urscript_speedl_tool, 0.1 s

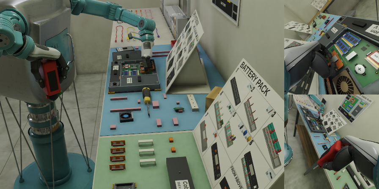R -287 386 885, 1 99 15, 79 -10 60, 35, tips 16 13 124, 22 63 125, 5 64 125. L -7 605 1454, 0 100 0, -5 0 100, 8, tips 18 -30 107, 19 -63 108, 7 -44 68. Base. Camera 624, -2 45 89, 100 5 0

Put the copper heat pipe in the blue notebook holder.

speedl(in_tool([0.000, 0.000, 0.000, 0.00, 0.00, 0.00]), a=5) # right
rq_move(200) # right
set_thumb([0.000, 0.000, 0.000]) # right
set_index([0.000, 0.000, 0.000]) # right
set_middle([0.000, 0.000, 0.000]) # right
speedl(in_tool([-0.005, -0.002, -0.048, 0.00, 0.00, 0.00]), a=5) # left
rq_move(255) # left
set_thumb([0.000, 0.000, 0.000]) # left
set_index([0.000, 0.000, 0.000]) # left
set_middle([0.000, 0.000, -0.015]) # left
set_base([0.000, 0.000, 0.00])
